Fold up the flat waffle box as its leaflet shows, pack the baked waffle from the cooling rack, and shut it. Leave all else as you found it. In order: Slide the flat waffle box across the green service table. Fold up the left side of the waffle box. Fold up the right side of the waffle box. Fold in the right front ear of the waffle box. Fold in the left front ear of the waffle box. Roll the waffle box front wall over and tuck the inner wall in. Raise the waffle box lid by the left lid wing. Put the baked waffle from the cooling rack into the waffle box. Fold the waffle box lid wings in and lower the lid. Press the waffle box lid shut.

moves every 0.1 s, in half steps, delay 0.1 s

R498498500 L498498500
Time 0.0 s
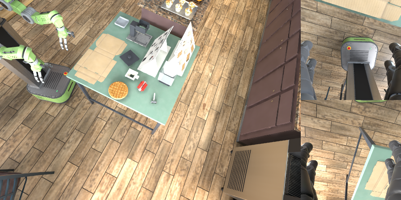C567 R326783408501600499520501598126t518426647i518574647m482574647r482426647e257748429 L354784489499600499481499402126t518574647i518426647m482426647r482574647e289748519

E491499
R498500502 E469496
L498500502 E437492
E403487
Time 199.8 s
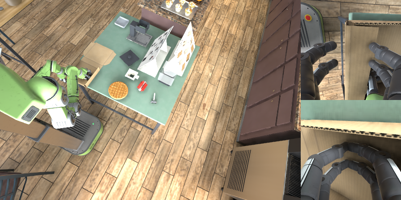C567 R394822433520587545462549421000t518492647i518500643m482500643r482492647e395770330 L359812417510597521541476588056t518539646i518467646m482467646r482544647e296778360

R502530490505500497500 L497510493t501496500m500499500r500499500
R501530488507500497500 L497508493t501492500i500505500m500505500r500493500
R501530488509500496500 L494508492t500487499i500511498m500511498r500486499
R500530487511500495500 L494508492t500482497i500518496m500518496r500477497
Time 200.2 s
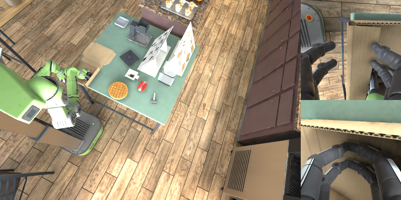C567 R394822433522585547464552423000t518492647i518501644m482501643r482492647e395771328 L359812416510597521541477588057t518540646i518468646m482468646r482545647e296777360

R502530486513502494500 L493508490r500479497
R503530488513502494500i500471479 L495508489t500489499i500503500m500503500r500487499
R504530489513502496500 L495510489t500496500i500495502m500495502r500493499
R504530489513502496500 L495510489t500493500i500498501m500498501r500491499
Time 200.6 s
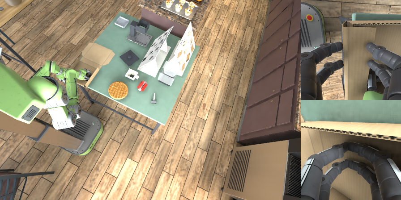C567 R394821432524582552465557425000t518492647i518501644m482500643r482492647e396771326 L358812416510597521541477588037t518532645i518479644m482480644r482539647e295777360

R504530489513502494500 L496510491t500501501i500490502m500490502r500494500
R503530488513502494500 L496510491t500501500i500490501m500490501r500496500
R503530488513502494500 L496510491t500502500i500490501m500490501r500497500
R502530486513502494500 L495508494m500493500r500497500
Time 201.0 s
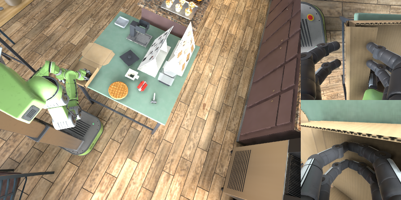C567 R394821433525579555467561428000t518492647i518501644m482500643r482492647e396772324 L358811414510597521541477588047t518535646i518471646m482472646r482539646e294777359

R502530486513502496500 Li500496500
R502532486513502496500 L496506495t500500501m500497500r500496500
R503532488511502495500 Lr500497500
hold
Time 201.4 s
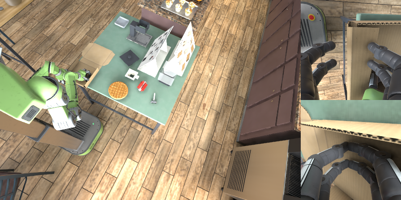C567 R393821432526577558468564430000t518492647i518501644m482500643r482492647e397772322 L357812414510597520541477588055t518537646i518465646m482465646r482540646e293777358

R505532487 Li500499501
Lm500499501r500497500
hold
R506532488504504500500 Li500499500
R506532488501504502500 L498506501
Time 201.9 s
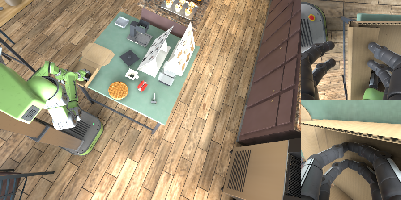C567 R393821432526578558468563429000t518492647i518501644m482500643r482492647e397772323 L357812413510597520541477588057t518537647i518464647m482464647r482541646e293777358

R506532490496504502500r500539474 L496504502
R505532493492502502500t500528483 L497502504
R505532493490502503500 L499500503
R506530495489502505500 L502498504
